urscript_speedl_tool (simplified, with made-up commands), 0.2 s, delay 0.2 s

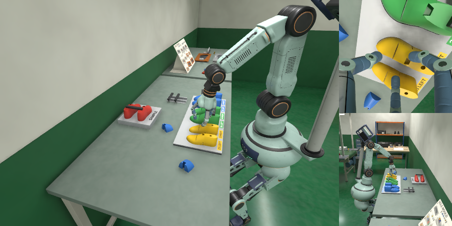R 162 509 735, -13 99 6, 88 14 -46, 53, tips 0 -35 146, 30 17 147, -30 18 146. Base. Camera 598, -1 54 84, 100 1 0

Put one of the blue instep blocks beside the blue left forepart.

speedl(in_tool([-0.183, 0.055, -0.004, -0.08, 0.26, 1.46]), a=5)
rq_move(144)
set_thumb([0.000, -0.011, 0.000])
set_index([0.009, 0.005, 0.000])
set_middle([-0.009, 0.005, 0.000])
set_base([0.000, 0.000, 0.00])
